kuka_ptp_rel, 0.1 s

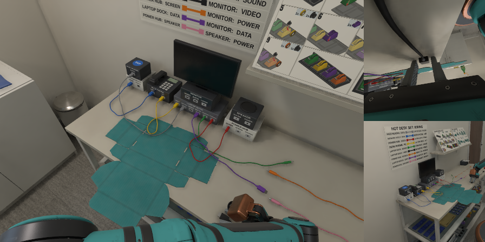R joints 37 5 116 33 98 -143, 511 -188 836, -11 76 -64, -99 -14 1, 31. Camera 226 -213 1555, 53 43 -73, 66 -76 3

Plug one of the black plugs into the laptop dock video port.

PTP_REL {A1 0.01, A2 0.03, A3 0.02, A4 0.01, A5 0.05, A6 0.00}
GRIP(0.0)
